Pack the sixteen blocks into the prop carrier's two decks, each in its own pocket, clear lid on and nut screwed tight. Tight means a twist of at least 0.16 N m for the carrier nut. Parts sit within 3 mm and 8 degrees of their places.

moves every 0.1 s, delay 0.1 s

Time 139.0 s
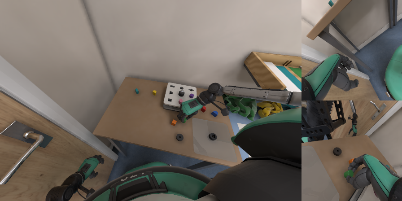C551 R555628324500600499403500475015t516532623i524563624m507563625r490540561l479540555e624539277 L432678270500600500479500402040t515481625i521426625m504426625r488425622l473423609e423585176

R503454536500509500500t500520493i498490497l500500498
R504458546500512500500t500518494i499491498m500489496r500501497l500501498
R504464551499513500500i499491497l500501498
R505470554499514500500t501521492i499490496m499487494e489512521
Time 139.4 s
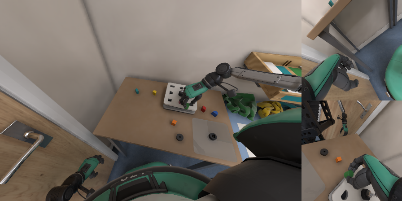C551 R557609338500600499401500487016t515531624i523563625m506563625r490540558l479540553e624537278 L432678270500600500479500402040t515481625i521426625m504426625r488425622l473423609e423585176

R506475556500515500500t501523491i498490496r500501499l500501499
R506483559501515500500
R505495559501515500500t502528489i498488496m500485493r500502499
R505514553501514500500t502530487i498486495m500483492
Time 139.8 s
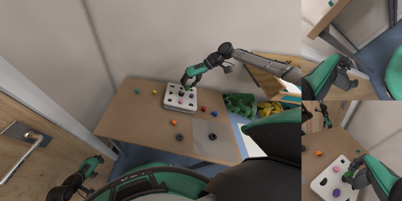C551 R559598362499600498400500509016t515531623i524562624m505563625r490541557l478542551e618543289 L432678270500600500479500402040t515481625i521426625m504426625r488425622l473423609e423585176

R504531543501511499500t502531486
R503538526501507499500t502529487i497487495m499484492r499501500
R501534510t502527489i497488496m499484493
R501522501t502525490i498489496m500485493e498504501
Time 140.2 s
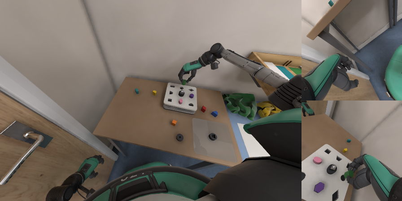C551 R561608381499600498403500525015t515532623i524562624m506563625r490543556l478542551e607551299 L432678270500600500479500402040t515481625i521426625m504426625r488425622l473423609e423585176

Rt501521492i499491497m500487494
R501501500t500514495i499494498m500491496r500500499l500500499
Rt499513496
Ri499495499
